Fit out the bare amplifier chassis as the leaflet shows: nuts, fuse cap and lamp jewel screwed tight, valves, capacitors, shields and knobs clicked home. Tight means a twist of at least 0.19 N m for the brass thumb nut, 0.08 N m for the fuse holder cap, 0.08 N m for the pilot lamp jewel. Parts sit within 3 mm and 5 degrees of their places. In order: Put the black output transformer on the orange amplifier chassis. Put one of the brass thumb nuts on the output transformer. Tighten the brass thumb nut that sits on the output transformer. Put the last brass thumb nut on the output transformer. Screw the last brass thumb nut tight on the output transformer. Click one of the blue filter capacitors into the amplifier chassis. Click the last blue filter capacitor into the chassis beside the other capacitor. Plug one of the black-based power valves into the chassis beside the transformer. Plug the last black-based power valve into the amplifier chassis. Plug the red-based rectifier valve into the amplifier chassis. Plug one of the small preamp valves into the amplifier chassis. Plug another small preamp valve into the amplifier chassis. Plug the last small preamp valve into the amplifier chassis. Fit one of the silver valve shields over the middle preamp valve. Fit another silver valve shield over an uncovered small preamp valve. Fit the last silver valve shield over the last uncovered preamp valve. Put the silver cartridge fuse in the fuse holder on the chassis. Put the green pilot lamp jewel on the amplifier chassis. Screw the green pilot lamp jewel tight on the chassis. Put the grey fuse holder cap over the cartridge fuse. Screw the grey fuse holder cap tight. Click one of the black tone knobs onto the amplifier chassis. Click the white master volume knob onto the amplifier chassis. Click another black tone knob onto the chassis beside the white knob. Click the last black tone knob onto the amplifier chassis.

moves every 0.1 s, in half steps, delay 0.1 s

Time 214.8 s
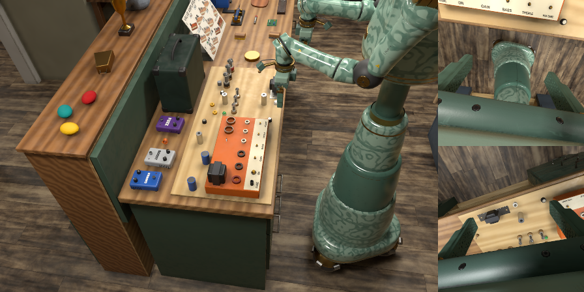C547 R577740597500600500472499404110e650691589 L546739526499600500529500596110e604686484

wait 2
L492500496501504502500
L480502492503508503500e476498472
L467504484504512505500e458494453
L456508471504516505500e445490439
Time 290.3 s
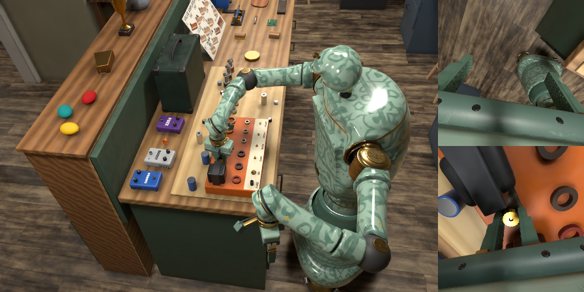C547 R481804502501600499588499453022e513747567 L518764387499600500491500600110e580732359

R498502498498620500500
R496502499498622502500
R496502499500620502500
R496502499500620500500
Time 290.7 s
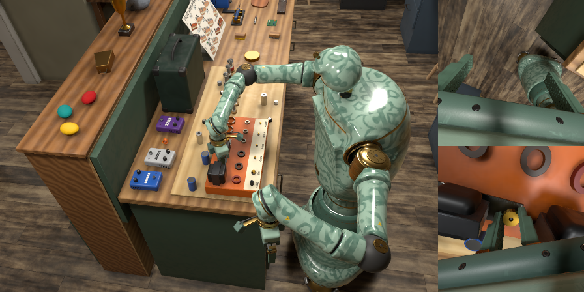C547 R480804502500600499522499402022e513741567 L518764387499600500491500600110e580732359

R496502499500622500500
R498502500500620502500
R498502500500612502500
R498502500500572502500
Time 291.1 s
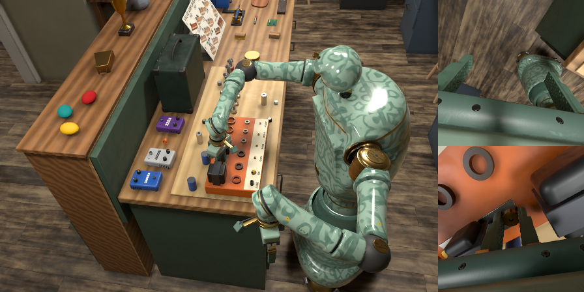C547 R480804503499600500440499420022e513734566 L518764387499600500491500600110e580732359

hold
R498502500500506500500
hold
hold
R498502500500452500514
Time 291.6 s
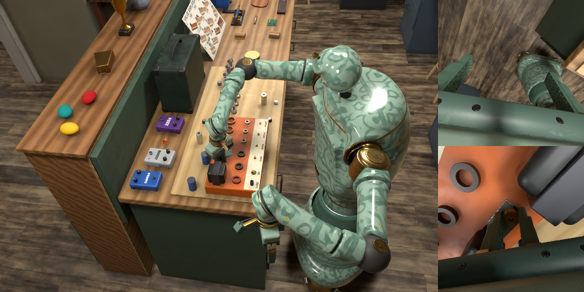C547 R480804503499600500424500435022e513732565 L518764387499600500491500600110e580732359

R498502500500402500509
R500500502500378500500
R500498502500378500500
R502498500500378500500
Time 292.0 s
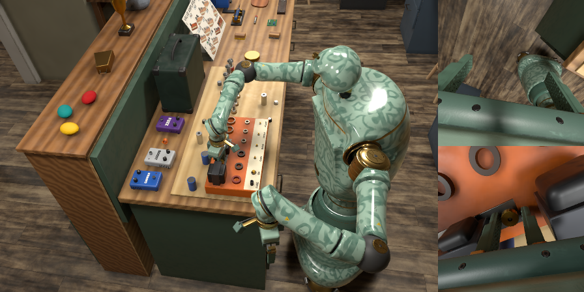C547 R480804502499600500471500404031e513736566 L518764387499600500491500600110e580732359

R502500500500378500500
R500500500500378500500
R500500500500376500500
R502498500500376500500
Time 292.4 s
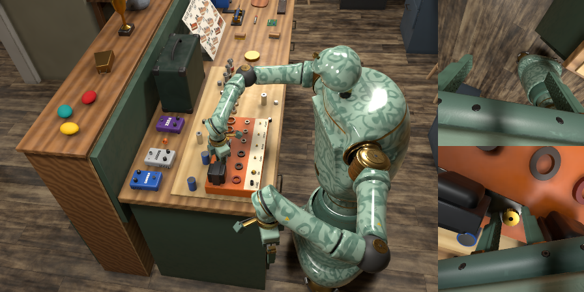C547 R480804502500600499556499417031e513743567 L518764387499600500491500600110e580732359

R502498500500376500500
R502498500500376500500
R500500500500378500500
R500500500500378500500
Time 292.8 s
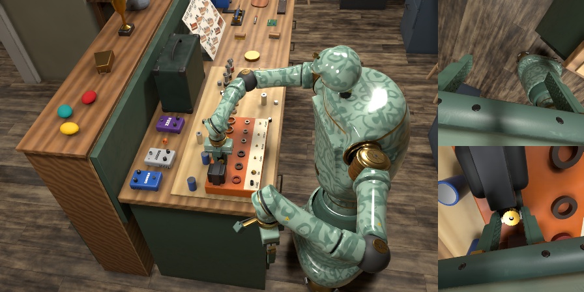C547 R481804502501600499600499494031e513749567 L518764387499600500491500600110e580732359

R500500502500378500500
R500498502500378500500
R500500502500378500500
R502500502498378500500
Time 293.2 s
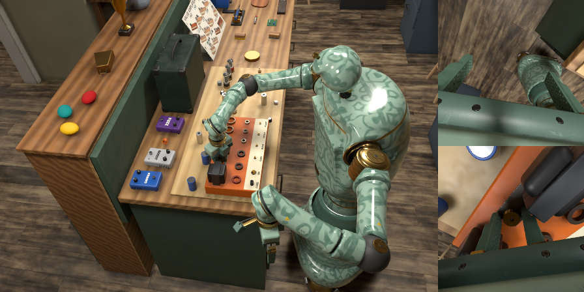C547 R481804502502600500567499574031e514754566 L518764387499600500491500600110e580732359

R502500500498378500500
R502498500500378502500e508534488
R502498500500378502500
R502498500500380500500
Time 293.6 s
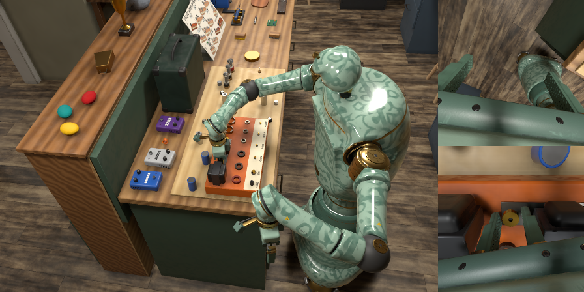C547 R481804503501600501484499599031e516760565 L518764387499600500491500600110e580732359

R500500500500378500500
R500500500500378500500
R502500500500392500481
R502498500500478500500
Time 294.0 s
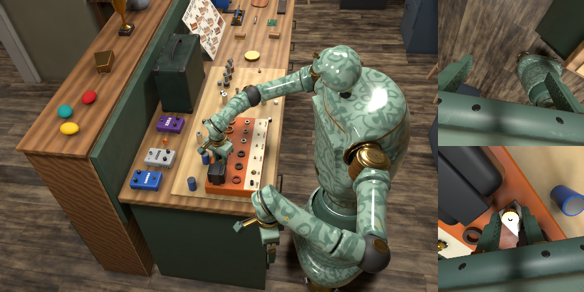C547 R481804503500600501413499549031e517766562 L518764387499600500491500600110e580732359

R500498500500568500500e497488505
R500498500500614500500
R500498500500624502500
R500498500500624502500
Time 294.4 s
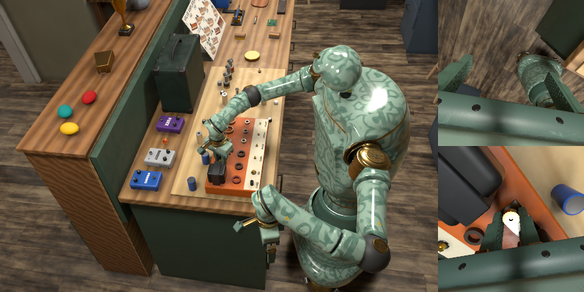C547 R481804503500600501427500569024e517765563 L518764387499600500491500600110e580732359

R500498500500620500500
R500498500500622500500
R500498500500624500500e495476507
R500498500500624500500
